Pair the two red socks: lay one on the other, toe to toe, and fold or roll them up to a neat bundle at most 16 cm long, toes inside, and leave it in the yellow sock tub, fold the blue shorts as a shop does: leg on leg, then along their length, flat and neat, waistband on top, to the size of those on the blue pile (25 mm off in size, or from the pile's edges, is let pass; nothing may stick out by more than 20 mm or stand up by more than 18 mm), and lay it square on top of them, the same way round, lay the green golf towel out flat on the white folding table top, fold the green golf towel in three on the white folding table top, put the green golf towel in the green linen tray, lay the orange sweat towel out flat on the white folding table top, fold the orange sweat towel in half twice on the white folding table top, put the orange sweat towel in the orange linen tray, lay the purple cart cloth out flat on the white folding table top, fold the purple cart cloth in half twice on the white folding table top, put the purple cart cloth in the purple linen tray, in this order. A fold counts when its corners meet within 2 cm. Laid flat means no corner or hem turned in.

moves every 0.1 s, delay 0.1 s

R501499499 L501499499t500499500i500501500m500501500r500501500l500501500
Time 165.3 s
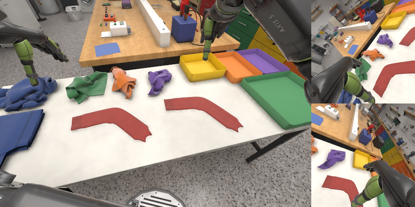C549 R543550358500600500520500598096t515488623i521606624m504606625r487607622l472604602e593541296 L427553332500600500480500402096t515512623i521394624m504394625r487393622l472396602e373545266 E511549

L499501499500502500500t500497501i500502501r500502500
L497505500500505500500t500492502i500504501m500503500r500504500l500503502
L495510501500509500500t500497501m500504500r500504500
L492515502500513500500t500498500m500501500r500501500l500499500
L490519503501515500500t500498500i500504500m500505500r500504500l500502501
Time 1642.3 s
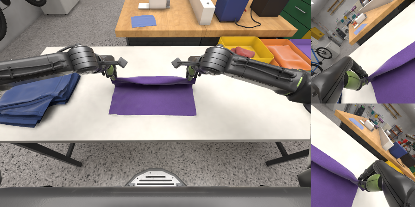C555 R540602359500599513500487599000t514539626i522551626m503550627r487547621l472548610e610560296 L455602360499599513500513401000t515463625i521449626m504450625r487453622l473451610e389549291 E500555

R499505475503500500500 L499504476503500500500
R499506475503500500500 L499506477503500500500
R499507475503500500500 L498507477503500500500
R499509476503500500500e505505493 L498508477503500500500
R499511478503500500500e504505494 L499510479
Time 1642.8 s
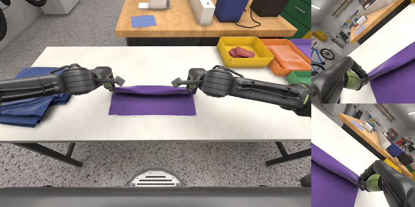C555 R539606346500598519500481598000t514539626i522551626m503550627r487547621l472548610e613564292 L454605347499598519500519402000t515463625i521449626m504451625r487453622l473451610e384552285 E500555

R499513480502500500500 L499513481502501500500
R500513484502500500500 L499514485502500500500
R500512488 L499513489502500500500
R500510492501500500500 L499510492
R500506495 L499507494
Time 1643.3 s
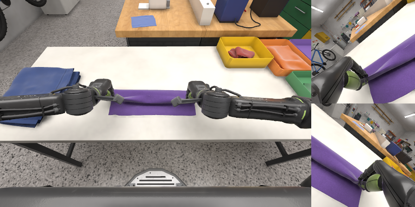C555 R539613337500597523501477597000t514539626i522551626m503550627r487547621l472548610e615568289 L454613340500597523499523403000t515463625i521449626m504451625r487454622l473451610e382557281 E500555

R500503497 L500503497
hold
hold
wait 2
L500499500501500500500
hold
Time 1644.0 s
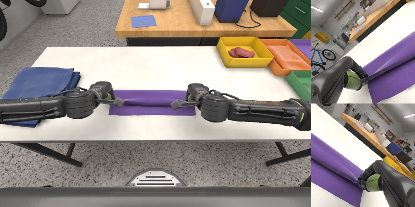C555 R539614337500597523501477597000t514539626i522551626m503550627r487547621l472548610e615570288 L454614339500597523499523403000t515463625i521449626m504451625r487454622l473451610e381558280 E500555

L500499500
hold
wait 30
R499500498 L499500497
R498502497 L499502495e499498499
R498505496 L499505493499500500500
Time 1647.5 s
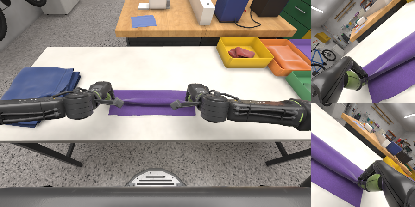C555 R538615336500597523501477597000t514539626i522551626m503550627r487547621l472548610e615570288 L453614339500597524499524403000t515463625i521449626m504451625r487454622l473451610e381558280 E500555

R498506496 L499506493
R498507497499500500500 L499507495499500499500
R498507498 L500507496498500499500
R499506499499500500500 L500505497
R500504499 L500503498
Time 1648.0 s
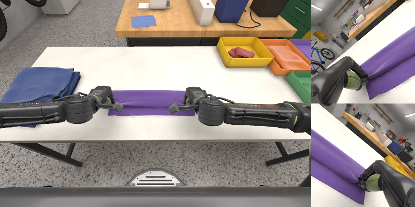C555 R537618335500597522501478597000t514539626i522551626m503550627r487547621l472548610e614572289 L453618336501598521500521402000t515463625i521449626m504451625r487454622l473451610e381559279 E500555

R500502499499500500500i498490496
L500500499
hold
hold
R500498499499500500500 L501499498498500501500
R500497499497500500500t502517494i499491497m501495497r500501500l500502500 L501499498497500501500t501486495i499508497m500502499r500498500l499499500
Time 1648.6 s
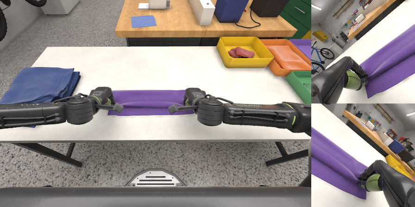C555 R537619335500598521501479598000t514539625i522551626m503550627r487547621l472548610e613573289 L453619336501598521500521402000t515463625i521449626m504451625r487454622l473451610e381559279 E500555

R500497498496499500500t502506497i499500499m501502498r500507501l499506500 L501499498496500500500t501495498i499500499m500496500r500492500l498493500
R500497497496499500500t501501498i499502499m501504498r500508501l500507500 L501499497495500500500t500500499i499495499m500493500l500491500
R501497496495500500500t501489499i499513500m501510498r500514501l500517500 L501499496495500500500t500509500i500485501m500488500r500486500l499484500
R500498496495500500500t502497499i500510500m500506500r500505500l500505500 L500499495495500500500t501503500i500490499m500493500r500493500l500495500
R500499496496500500500t501486499i500519497m500514500r501509499l500510500 L500498494496500500500t501513500i500483499m500487500r500485500l499487500
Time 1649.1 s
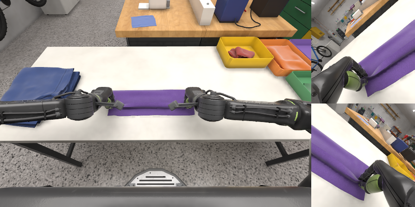C555 R537619334500599514500486599002t514537624i521553626m504555625r487556622l472557610e613571289 L453619334500599513499513401004t515464624i521445626m504444625r487445622l472442610e381558280 E500555

R500499495496500500500t500497500i500505499m500505501r500504499l501504500 L500498494496500500500t500503500i500496499m500495500r500494500l501495500
R501498494496500500500t500486500i500513499m500514500r501512500l500512500 L500498494496500500500t500513500i500488500m500486500r501489500l500488500
R501498494496500500500t500494501i500504501m500506501r500509500l501509500e501495502 L500498495497500500500t500504500i500497500m500495500r500495500l501494499
R500499494t500488500i500511500m500513500r500514500l500513500e500496502 L501499495497500500500t500512500i500489500m500488500r500489500l501488499
R500499494498500500500t500496500i500503500m500504500r500506500l501506499 L500499495t500504500i500497500m500497500r500495500l501495500
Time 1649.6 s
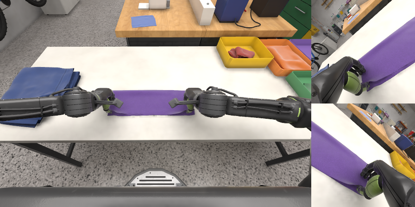C555 R537618331500600506500494600034t515523624i521571625m504571625r488569622l472571610e613569290 L453619331500600506499506400034t515477625i521428625m504429625r488430622l472428610e381556280 E500555

R500499496t500492500i500508500m500508500r500509500l500509499 L500498496t500508500i500492500m500492500r500491500l501493500
R500499497t500495500 L500499497499500501500t500505500l500495500
Ri500504500m500504500 L500499498l500496500
L500499499500500500500
hold
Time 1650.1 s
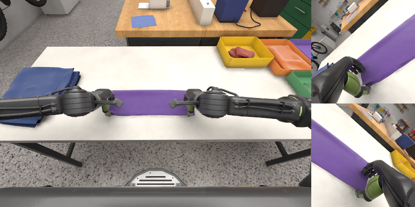C555 R537618329500600504500496600051t515514624i521580625m504580626r488580621l472583609e614569290 L453619330499600503499503400051t515486625i521420625m504420625r487419622l473418609e381556280 E500555

hold
R500496500 L501495499
R501491500499501500500t500501500i500499500m500499500r500499500l500499500 L501490500t500499500i500501500m500501500r500501500l500501500
R501487501 L501485501
R500485502t500502500i500500501 L501482501501500499500t500498500m500500501r500502500e500490500
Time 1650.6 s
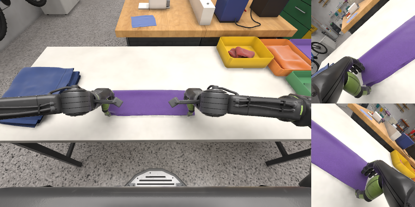C555 R537616330500600503500497600052t515513624i521580625m504580625r488581621l472583609e613568290 L453617330500600503499503400052t515487625i521420625m504420625r487419622l472417609e381555280 E500555

R501482504500499500500t500501500i500499500m500499500r500499500l500499500 L503481502501501499500t500494499i500502500m500501500l500501500
R503481505500498500500r500499500l500499500 L505480503500502500500t500499500i500500501m499500500l500501500
R505482507500496501500t500505500i500497500m500498500 L508480504500504500500t500495499i500503500m500502499r500501500
R507482508500494501500t500501500i500499500m500499500r500499500l500499500 L509481504500506500500t500501500i500501500m500501500r500501500l500501500
R507483508500494500500t500505500i500497500m500498500r500499500 L510484504500506500500t500501500m500502500
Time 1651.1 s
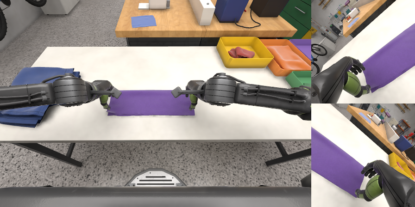C555 R538608332500600503497497600048t515515624i521578625m504579625r488579621l472581609e615563290 L455607332501600504496504400047t515483624i521421626m504421625r487421622l472419609e381551281 E500555

R506486507500494500500t500499500i500500499m500499500 L510487504500506500500
R505490506500495500500i500501500 L508490503500505500500
R504493504501496500500i500501500m500501500 L506493501500504500500
R502496501 L503496500
hold
